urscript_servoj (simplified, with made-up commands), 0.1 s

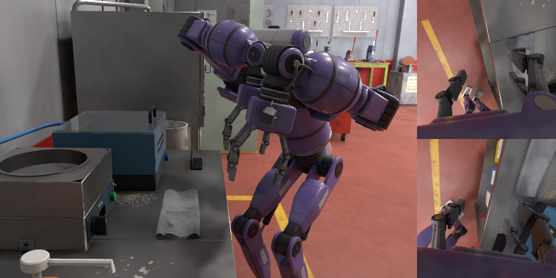R joints 154 25 -96 84 -68 82 41, 538 197 137, 15 -9 -98, 69 -70 17, 90. L joints 97 78 -34 77 85 -100 -114, 708 365 137, 18 -11 -98, 69 -70 20, 90. Torso joints 283. Camera 1349 853 425, -69 -68 -25, -70 71 1
right: servoj([2.6933, 0.4390, -1.6834, 1.4625, -1.1933, 1.4259, 0.7205])
right: rq_move(75)
left: servoj([1.6976, 1.3561, -0.5981, 1.3373, 1.4793, -1.7515, -1.9906])
left: rq_move(76)
set_torso([0.283])

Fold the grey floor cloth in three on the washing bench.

halt
